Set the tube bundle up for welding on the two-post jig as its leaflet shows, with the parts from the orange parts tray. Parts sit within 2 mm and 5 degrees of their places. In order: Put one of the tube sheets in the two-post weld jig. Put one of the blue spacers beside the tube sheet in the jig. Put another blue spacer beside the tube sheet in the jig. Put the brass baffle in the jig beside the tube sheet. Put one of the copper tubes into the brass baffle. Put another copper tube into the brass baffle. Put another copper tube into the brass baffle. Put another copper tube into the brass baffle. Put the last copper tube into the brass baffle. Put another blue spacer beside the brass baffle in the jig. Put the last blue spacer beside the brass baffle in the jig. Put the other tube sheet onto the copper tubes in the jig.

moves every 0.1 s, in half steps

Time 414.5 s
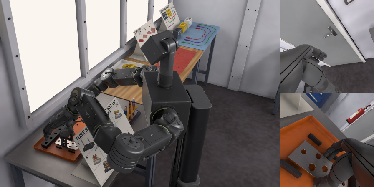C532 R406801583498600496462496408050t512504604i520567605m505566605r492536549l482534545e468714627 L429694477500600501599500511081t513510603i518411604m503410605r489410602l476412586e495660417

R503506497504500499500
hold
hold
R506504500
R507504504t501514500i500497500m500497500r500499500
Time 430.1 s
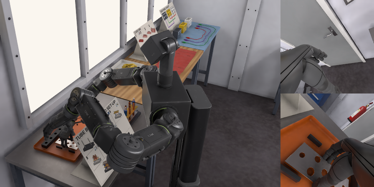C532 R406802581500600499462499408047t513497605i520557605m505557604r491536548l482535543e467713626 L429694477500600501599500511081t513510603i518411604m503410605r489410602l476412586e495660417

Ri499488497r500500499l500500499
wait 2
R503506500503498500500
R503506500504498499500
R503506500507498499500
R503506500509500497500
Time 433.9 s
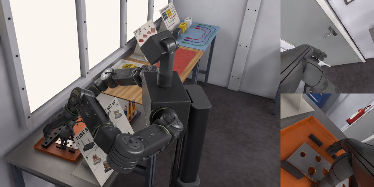C532 R407802582498600496463495407079t513492604i520584605m506583605r491534555l482533550e468714627 L429694477500600501599500511081t513510603i518411604m503410605r489410602l476412586e495660417

R501502499t500505501
hold
Rt500506501
hold
R501498499t500507502
R501496499
Rt500507502
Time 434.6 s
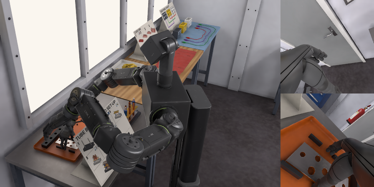C532 R407802582498600496463496407076t513495605i520584605m506583605r491534555l482533550e468713628 L429694477500600501599500511081t513510603i518411604m503410605r489410602l476412586e495660417

Rt500506501
hold
R501500499
R501504499
R501506499t500503501
R503506497
hold
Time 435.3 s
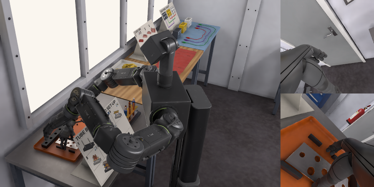C532 R407802582498600496463496407076t513495605i520584605m506583605r491534555l482533550e468714627 L429694476500600501599500511081t513510603i518411604m503410605r489410602l476412586e495660417

R501506499
Rt500503500
hold
hold
hold
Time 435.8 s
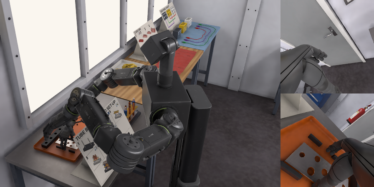C532 R406802582498600496462496407077t513494604i520584605m506583605r491534555l482533550e468713627 L429694476500600501599500511081t513510603i518411604m503410605r489410602l476412586e495660417

R501504499
R502506496
hold
R502504496t499505501
hold
Rt499506502
hold
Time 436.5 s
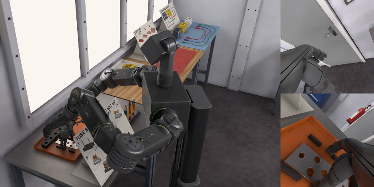C532 R406802582498600496462496407078t513493604i520584605m506583605r491534555l482533550e468714627 L429694477500600501599500511081t513510603i518411604m503410605r489410602l476412586e495660417

Rt499507502
Rt500502500i500494500m500493500
Rt500501500i500488500m500488500
Ri500488500m500487500
Rt500501500i500488500m500488500
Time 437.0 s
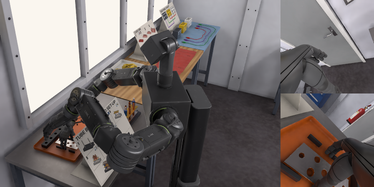C532 R406802581498600496463496407071t513492604i520575605m505575605r491534555l482533550e468714627 L429694477500600501599500511081t513510603i518411604m503410605r489410602l476412586e495660417

R503504500i500488500m500488501
Ri500488500m500488501
Rt500502501i500488500m500488500
Ri500488500m500487500
Rt500508502i500500499m500500499
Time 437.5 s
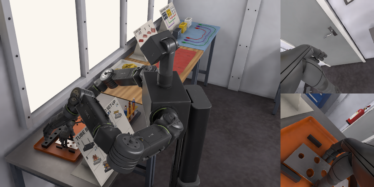C532 R406802581498600495463495407053t513491604i520558606m506556605r491534555l482533550e468714627 L429694476500600501599500511081t513510603i518411604m503410605r489410602l476412586e495660417

Rt500512502i500500499m500502499r500500499l500500499
Rt500517502i499500498m500501498r500500497l500500498
Rt500517502i499498499l501500498
Ri499496499m500497499l501500498
Rr500500498l501501498
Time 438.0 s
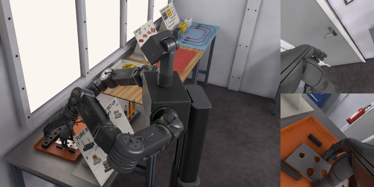C532 R406802582498600496462496407051t513494604i519558604m506558604r492534553l483533548e468714627 L429694477500600501599500511081t513510603i518411604m503410605r489410602l476412586e495660417

Rr500500498
Ri500497500r500500498l500500498
Rt500518502i500496500m499497500r500500498l500500498
R503506497t500521502i500495499m499495499r500500498
R502508496t500522502i500494499r500501498l500500498
R502510496t500523501m500495498r500501498l500501498
R502510496500500500500
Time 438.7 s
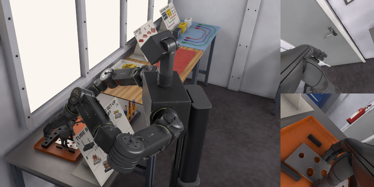C532 R406802582498600497462496407049t513494604i520556605m505556604r492535549l482534544e467714626 L429694477500600501599500511081t513510603i518411604m503410605r489410602l476412586e495660417

R502510496r500501499
Rm500496499r500501499
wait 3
R503508497
hold
R503506497
hold
R502506496
R502506496500500500500
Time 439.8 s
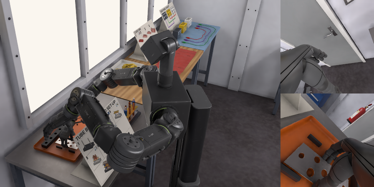C532 R406802581499600497462497407049t512494604i520556605m505556604r492536547l482535543e467713626 L429694477500600501599500511081t513510603i518411604m503410605r489410602l476412586e495660417

R502506496501500499500
R502504496504500499500
R502504496506500497500
R502504496509500497500
R502504496509498497500
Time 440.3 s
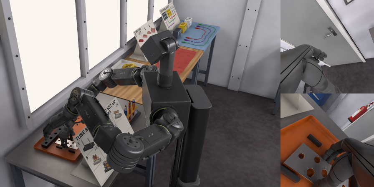C532 R406802581500600500462499407048t512495604i520556604m505557604r492536547l482535543e466712626 L429694477500600500599500511081t513510603i518411604m503410605r489410602l476412586e495660417

R502504496509498497500
R502504496509500497500t502522502i499495499l500501500
R503504497506500497500
hold
Rt502518501
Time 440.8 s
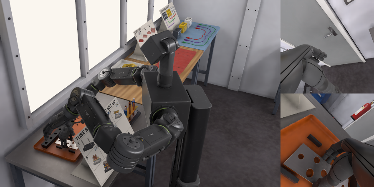C532 R406802581501600504462504407046t512497605i520556605m505556604r492536547l482535543e465710625 L429694477500600501599500511081t513510603i518411604m503410605r489410602l476412586e495660417

Rt501516501i499496499m500497499
R503508500t501510501i500498500m500499500r500500501l500499501
Rt501506500i500499500r500500502l500499502
R503506500r500499502
R503500500r500499502l501499502
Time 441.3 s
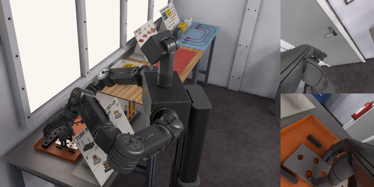C532 R406801581502600505463505407042t512501605i520555605m505556604r492535549l482535544e464710624 L429694476500600501599500511081t513510603i518411604m503410605r489410602l476412586e495660417

R504496504t501505500i500501500m500502500
R505494509t501502501i500511502m500511502r500499503l500500501
R505492511t500498500i501521501m500519502r500499504l500500501
R505492514496500501500t500495500i500522500m500522501r500500503l500499505
R507490516r500501503
